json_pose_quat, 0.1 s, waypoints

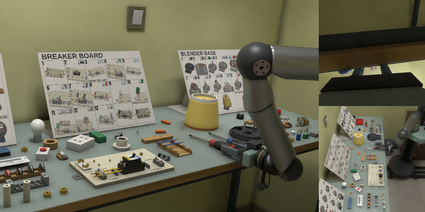R 420 -173 22, 72 -69 -5, 69 72 0, 41. Camera 601 1122 500, 5 -96 -27, -99 -7 9
{"arm": {"position": [0.420, -0.173, 0.022], "rotation": [0.639, 0.272, 0.672, -0.257], "gripper": 0.041}}

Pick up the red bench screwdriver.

{"arm": {"position": [0.420, -0.173, 0.016], "rotation": [0.636, 0.271, 0.675, -0.258]}}
